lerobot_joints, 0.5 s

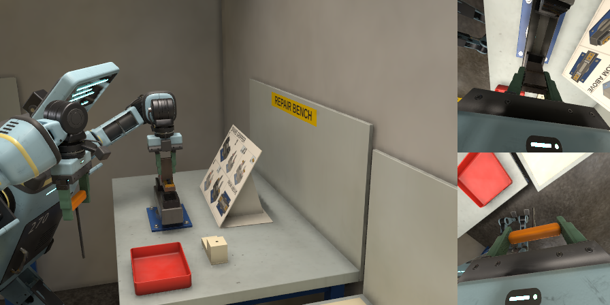R joints 154 58 -82 113 -57 114 -121, 380 -283 1143, 0 1 -100, 10 -100 -1, 89. L joints 154 51 -99 116 -63 97 0, 421 231 1063, 1 0 -100, 90 43 0, 36. Torso joints 364. Base. Camera 912 -1184 1546, -18 94 -28, 98 19 -2
{"right_j1.pos": 153.5, "right_j2.pos": 58.1, "right_j3.pos": -82.0, "right_j4.pos": 113.5, "right_j5.pos": -56.9, "right_j6.pos": 114.1, "right_j7.pos": -121.5, "right_grip.pos": 81, "left_j1.pos": 154.2, "left_j2.pos": 51.4, "left_j3.pos": -98.8, "left_j4.pos": 115.9, "left_j5.pos": -63.4, "left_j6.pos": 96.7, "left_j7.pos": 0.3, "left_grip.pos": 33, "t1.pos": 363.6, "forward.pos": 0.0, "left.pos": 0.0, "turn_left.pos": 0.0}

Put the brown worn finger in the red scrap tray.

{"right_j1.pos": 153.4, "right_j2.pos": 58.2, "right_j3.pos": -82.0, "right_j4.pos": 113.6, "right_j5.pos": -56.9, "right_j6.pos": 114.0, "right_j7.pos": -121.5, "right_grip.pos": 72, "left_j1.pos": 150.8, "left_j2.pos": 33.9, "left_j3.pos": -99.8, "left_j4.pos": 108.7, "left_j5.pos": -63.8, "left_j6.pos": 89.0, "left_j7.pos": 8.3, "left_grip.pos": 23, "t1.pos": 364.5, "forward.pos": 0.0, "left.pos": 0.0, "turn_left.pos": 0.0}
